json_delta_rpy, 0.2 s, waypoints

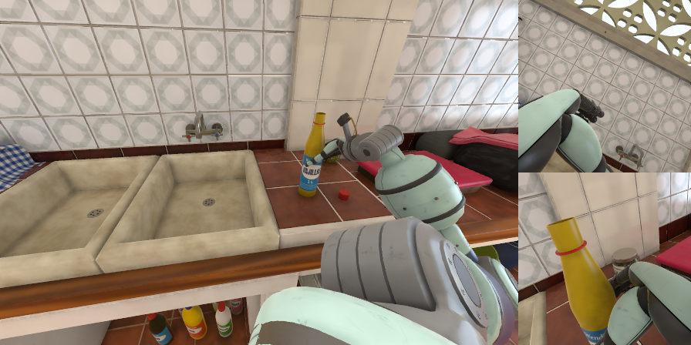R 263 -615 1007, 74 2 -67, 3 -100 1, 90, tips 15 -6 124, 21 99 126, 4 99 125, -12 100 122. L 550 79 1181, -9 -96 -25, -89 19 -42, 96, tips 15 12 123, 21 -106 124, 4 -106 125, -13 -107 122. Camera 99 -73 1273, 49 -70 -52, -81 -58 1

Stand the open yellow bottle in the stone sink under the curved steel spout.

{"right": {"position": {"x": 2.3, "y": -0.5, "z": 0.2}, "grip": 0.77, "thumb": {"thumb_x": 0.0, "thumb_y": 10.0, "thumb_z": 0.0}, "index": {"index_x": 0.0, "index_y": -9.0, "index_z": 0.0}, "middle": {"middle_x": 0.0, "middle_y": -10.0, "middle_z": 0.0}, "ring": {"ring_x": 0.0, "ring_y": -10.0, "ring_z": 0.0}}, "left": {"position": {"x": 0.0, "y": -0.1, "z": 0.0}}}
